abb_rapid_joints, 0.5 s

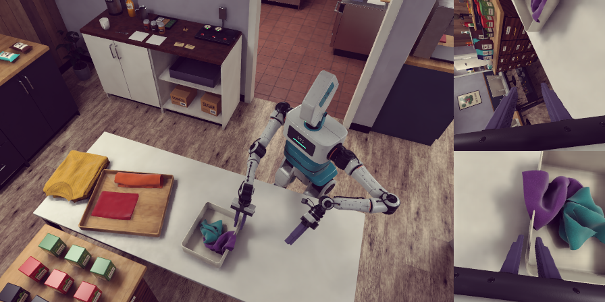R joints 69 -14 -50 38 36 -76 14, 650 82 69, 34 17 -93, 46 -89 0, 26. L joints 105 83 -102 124 43 -51 -29, 569 369 266, 87 2 -50, -50 -1 -87, 51. Torso joints 355. Base. Camera 1187 698 1721, -38 -51 -77, -80 60 -1
T_ROB_R: MoveAbsJ [68.6,-14.3,-50.3,38.4,36.0,-76.4,14.4], vmax, fine, tool0;
T_ROB_R: g_MoveTo 25.7;
T_ROB_L: MoveAbsJ [104.7,82.9,-102.4,124.4,43.4,-51.0,-29.2], vmax, fine, tool0;
T_ROB_L: g_MoveTo 51.3;
Set_torso [355.0];
Set_base [0.0,0.0,0.0];

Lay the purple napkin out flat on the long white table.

T_ROB_R: MoveAbsJ [68.1,-12.4,-50.0,44.1,35.9,-80.1,16.2], vmax, fine, tool0;
T_ROB_R: g_MoveTo 38.7;
T_ROB_L: MoveAbsJ [104.7,82.9,-102.4,124.5,43.4,-51.0,-29.1], vmax, fine, tool0;
